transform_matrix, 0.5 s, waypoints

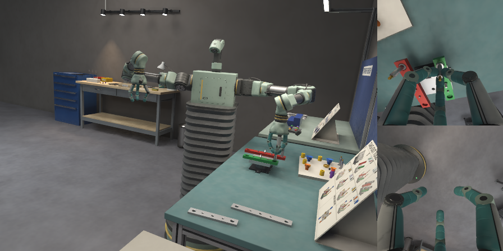R 283 -421 270, 0 0 -100, 1 -100 0, 63, tips 0 -39 147, 34 20 147, -34 20 147. L 486 393 121, 1 0 -100, 100 3 1, 6, tips 0 11 145, 10 -6 145, -9 -5 145. Base. Camera 1835 252 513, -95 -21 -23, -24 97 7
right matrix: 1.000 0.010 -0.002 0.283 0.010 -1.000 0.001 -0.421 -0.002 -0.001 -1.000 0.270; gripper: 0.063; thumb: 0.000 -0.039 0.147; index: 0.034 0.020 0.147; middle: -0.034 0.020 0.147
left matrix: -0.031 0.999 0.007 0.486 1.000 0.031 0.000 0.393 0.000 0.007 -1.000 0.121; gripper: 0.006; thumb: 0.000 0.011 0.145; index: 0.010 -0.006 0.145; middle: -0.009 -0.005 0.145
base: 0.000 0.000 0.000

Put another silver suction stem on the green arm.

right matrix: 1.000 0.010 -0.001 0.283 0.010 -1.000 0.000 -0.421 -0.001 0.000 -1.000 0.270; gripper: 0.062; thumb: 0.000 -0.040 0.147; middle: -0.034 0.019 0.147
left matrix: -0.031 0.999 0.011 0.487 1.000 0.031 -0.001 0.394 -0.001 0.011 -1.000 0.107; gripper: 0.000; thumb: 0.000 -0.004 0.136; index: -0.010 0.006 0.131; middle: 0.010 0.005 0.132
